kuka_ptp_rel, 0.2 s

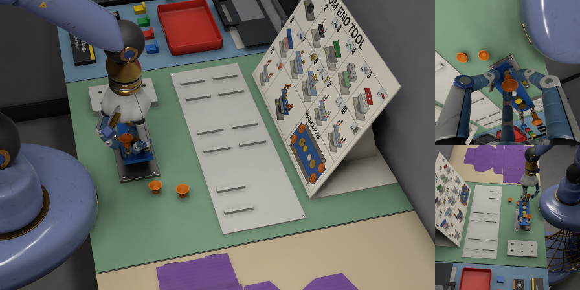R joints -12 -4 -4 140 7 45 -114, 310 57 119, -4 9 -100, -45 89 10, 30, tips 0 -22 147, 20 12 147, -20 11 147. Torso joints 539. Base. Camera 162 -987 1092, 22 69 -69, 95 -31 0

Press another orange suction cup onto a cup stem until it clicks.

GRIP(33.9)
SET_index({index_x -0.5, index_y -1.0, index_z -0.1})
